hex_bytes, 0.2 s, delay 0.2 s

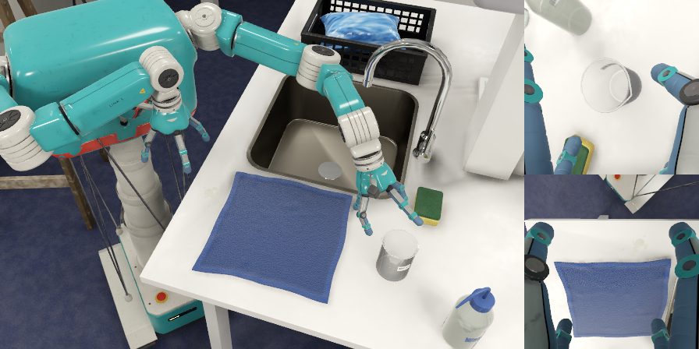R -196 790 786, 0 100 0, 89 0 45, 126, tips 0 -73 123, 72 0 123, 0 72 123, -72 0 123. L 266 861 644, 34 83 -44, -78 -1 -63, 97, tips 0 55 124, 92 0 112, 0 -55 124, -92 0 112. Camera 1923, 0 75 67, 100 0 0

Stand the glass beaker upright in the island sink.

8008008008008008000008008008008008008008008008008008008007EE7DA94B80080080055980080080080080080080080C804800800800
